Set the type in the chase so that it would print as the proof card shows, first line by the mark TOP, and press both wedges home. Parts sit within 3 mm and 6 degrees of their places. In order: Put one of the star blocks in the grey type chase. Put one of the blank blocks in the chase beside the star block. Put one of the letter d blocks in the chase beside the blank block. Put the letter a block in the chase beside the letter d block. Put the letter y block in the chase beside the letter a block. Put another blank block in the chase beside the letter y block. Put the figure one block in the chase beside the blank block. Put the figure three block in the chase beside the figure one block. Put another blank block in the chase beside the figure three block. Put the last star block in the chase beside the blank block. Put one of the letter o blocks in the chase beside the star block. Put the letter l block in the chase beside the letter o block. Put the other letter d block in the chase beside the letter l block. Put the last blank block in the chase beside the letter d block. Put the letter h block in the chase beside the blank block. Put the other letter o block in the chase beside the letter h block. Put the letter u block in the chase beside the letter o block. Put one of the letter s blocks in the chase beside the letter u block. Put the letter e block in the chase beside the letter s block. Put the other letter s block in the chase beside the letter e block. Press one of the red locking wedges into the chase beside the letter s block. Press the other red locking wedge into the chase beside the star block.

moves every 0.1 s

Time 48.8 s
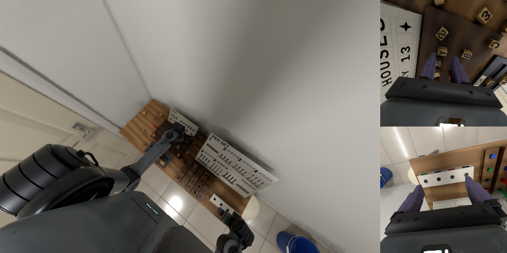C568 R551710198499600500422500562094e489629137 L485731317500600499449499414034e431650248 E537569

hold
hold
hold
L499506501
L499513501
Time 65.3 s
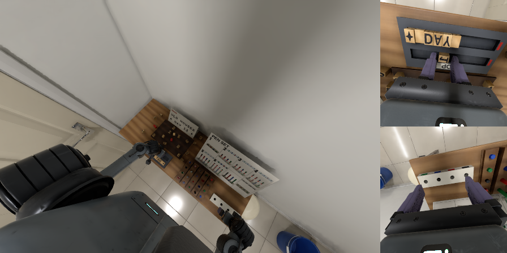C568 R552710198499600500422500562094e489629137 L448738289500600500425500566034e393638235 E537569

L500501500
hold
hold
hold
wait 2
L500498500
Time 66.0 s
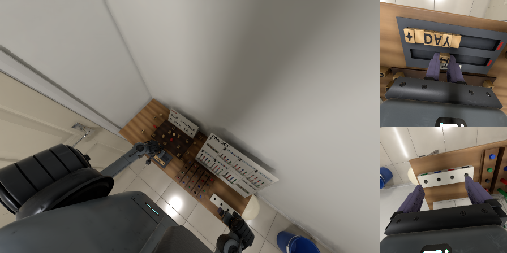C568 R552710198499600500422500562094e489629137 L448738289500600500425500566021e394639235 E537569

L501495500
L500491500
L499488500500499500500
L496483499499491499500
L493479497498481498500
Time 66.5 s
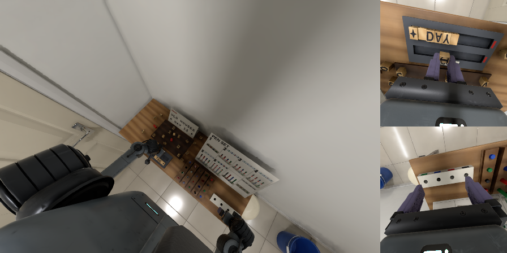C568 R551710198499600500422500562094e489629137 L447732289500600500421500561021e395638230 E537569

L488484496498467497500
L484492496498457496500
L483497496499452496500
L483499497500452496500e531494473
L482500498501452495500e508492483
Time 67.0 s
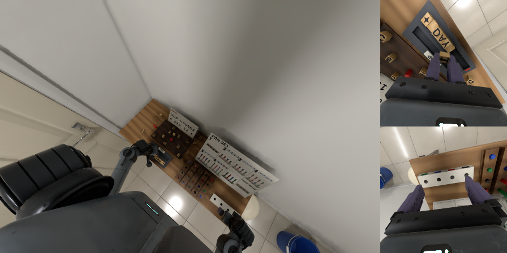C568 R552710198500600500422500562094e489629137 L440727288509600500401509488021e415637210 E537569

L481502499502452495500e494491487
L483507500502455496500e488490490
L488512501503460496500e490492492
L493514502502474498500e489496498
L497514502501488499500e493500503
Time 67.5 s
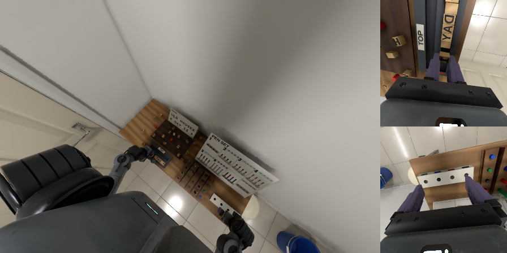C568 R552710198499600500422500562094e489629137 L432732289512599512437517424021e410633206 E537569

L500508502
hold
hold
hold
L502503498
L504506496
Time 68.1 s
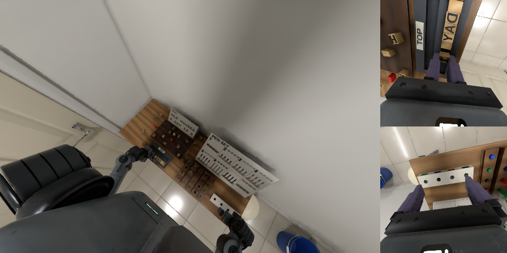C568 R551710198499600500422500562094e489629137 L432735289511599513440517422021e410634207 E537569

L502506496
L499504498500500501500
L499503500496500503500
L501503500492500506500
L502504499491500507500
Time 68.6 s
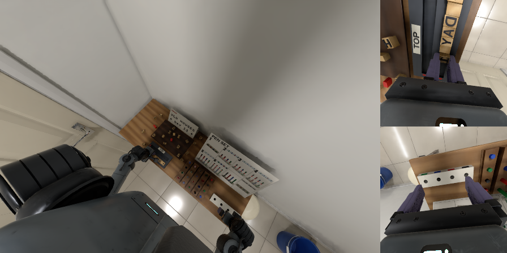C568 R552710198499600500422500562094e489629137 L433737288507599507439510421021e410635209 E537569

L503504499492500506515
L502503499495500504508
L501501500498500502500
hold
hold
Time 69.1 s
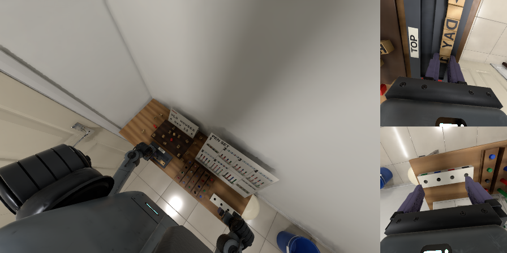C568 R552710198499600500422500562094e489629137 L434738288500600499439499421029e411638213 E537569

L500501500
hold
hold
hold
L502490501
L506481501500501500500
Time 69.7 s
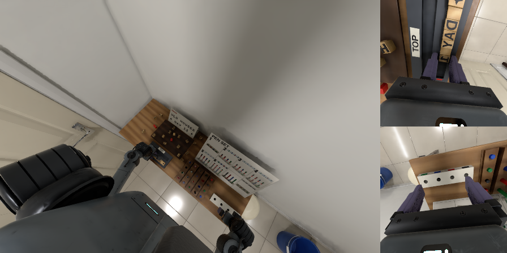C568 R551710198499600500422500562094e489629137 L435735288500600499439500421029e411637212 E537569

L523478501500503500500
L541480500500506500505
L553485500500508500500
L557491500500508500500
L560496502500508500500
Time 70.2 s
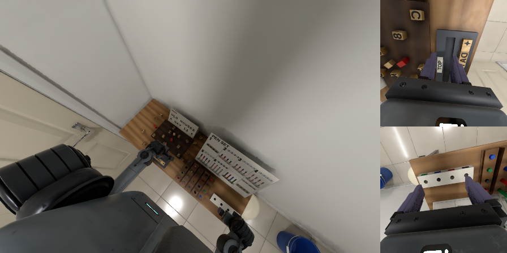C568 R551710198499600500422500562094e490629137 L460727287500600499429500429034e407639218 E537569

L561499503500509500500
L561503503500509500500
L559505503500509500500
L553507502500508499500
L546507502500507499500
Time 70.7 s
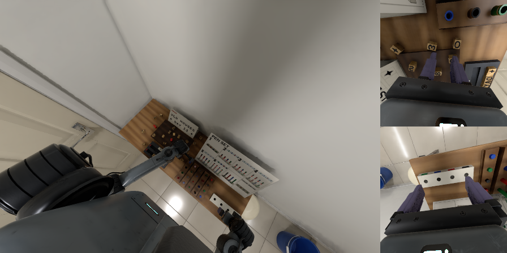C568 R552710198500600500422500562094e490629137 L491730288500600500419500442034e415648240 E537569

L532507501
L519505501500502500500
L508503500e505501506
L502500500500501499500e500500502
Le499500500
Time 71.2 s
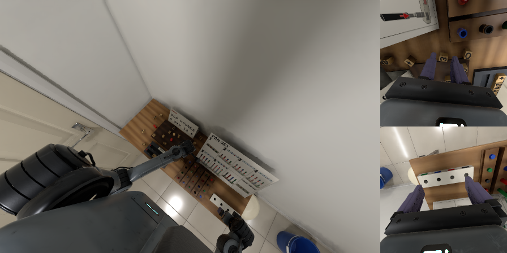C568 R551710198499600500422500562094e489629137 L498732289500600500417500445034e422649245 E537569

hold
hold
L500504500
L500509500
L500514500
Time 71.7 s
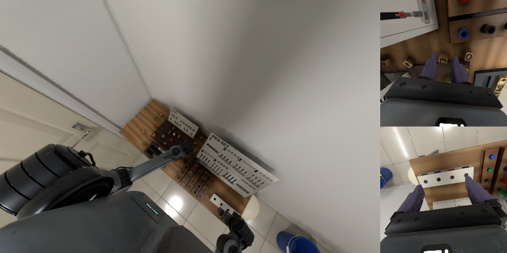C568 R551710198499600500422500562094e489629137 L498734289500600500417500445034e422649246 E537569

L500516500
L499513500
L499508501
L499504501
L500501501500499500500
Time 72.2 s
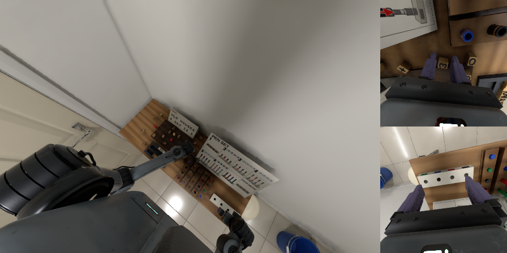C568 R552710198499600500422500562094e489629137 L498739289500600500417500445034e424650246 E537569

hold
L500500500500500500479
hold
hold
hold
hold
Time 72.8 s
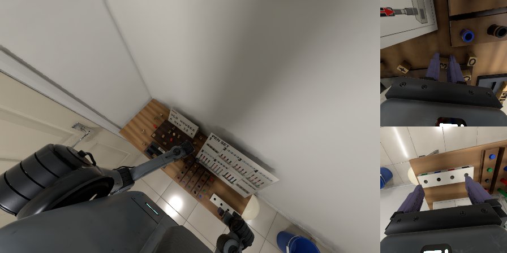C568 R552710198499600500422500562094e489629137 L498739289500600500417500444021e424650246 E537569

hold
hold
L500500500500500500491
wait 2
L500490499
L499479499
L496469499499503501500
L491463499499510501500
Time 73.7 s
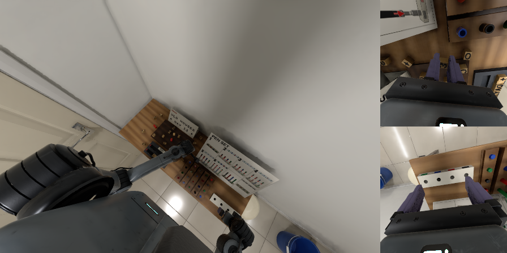C568 R551710198499600500422500562094e489629137 L497731288500600499416500446021e421649244 E537569

L478469500499526502500
L463481500499541503500
L455490500500548503500
L455494500500550503500
L456495500500549504500
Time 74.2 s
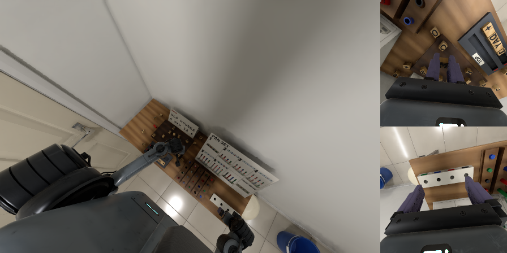C568 R551710198499600500422500562094e489629137 L478721288496600501401496516021e407645239 E537569

L457495501501549504500
L457497501502549503500e458484515
L456500501502549503500e449477532
L456502502502549502500e444467538
L458503501502549501500e447459533
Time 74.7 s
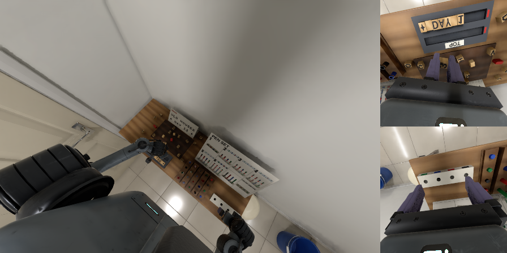C568 R552709198499600500422500562094e489629137 L453719289495599510455488589021e382633251 E537569

L460504500502548501500e452452538
L461506500503548500500e459447549
L461508501503548499500
L461511500503547499500
L471519500502536499500
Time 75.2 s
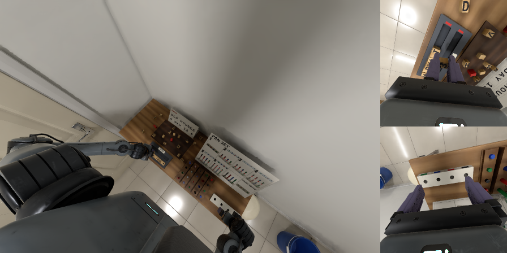C568 R551710198499600500422500562094e489629137 L431723290507599515543484589021e363607275 E537569

L484526501502522499500
L495524501501511499500
L500517502
L500509502
hold
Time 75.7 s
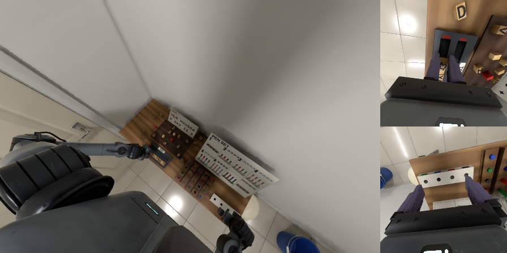C568 R552710198499600500422500562094e490629137 L427734291511598515560482578021e365609275 E537569

L500500500
hold
L501501500
L502503499
L503506498
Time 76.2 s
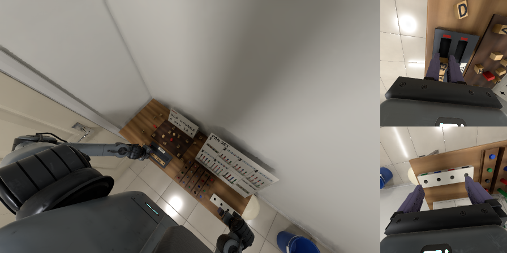C568 R551710198499600500422500562094e489629137 L428735290511598515560482578021e365610275 E537569

L502506498
L500504498500500501500
L500504499497500503500
L500504500493500505500
L502504499491500507500
